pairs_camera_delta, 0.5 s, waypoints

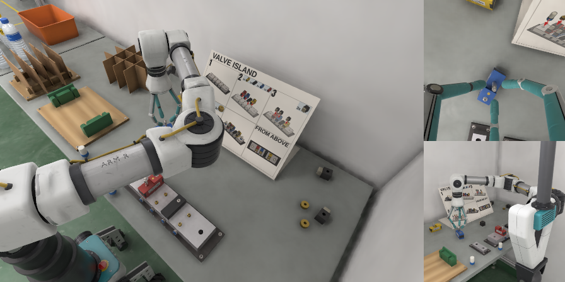R -177 -81 897, -3 66 75, 53 64 -55, 33, tips 0 -23 199, 19 11 199, -20 12 199. Base. Camera 696, 2 -66 -75

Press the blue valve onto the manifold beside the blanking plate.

position x=+0 y=+7 z=+9 rotation rx=+0.1 ry=-0.3 rz=-0.2 grip=+2 thumb thumb_x=+0 thumb_y=+0 thumb_z=+0 index index_x=+2 index_y=+1 index_z=+0 middle middle_x=+0 middle_y=+0 middle_z=+0 | base forward=+0 left=-1 turn_left=+0.0
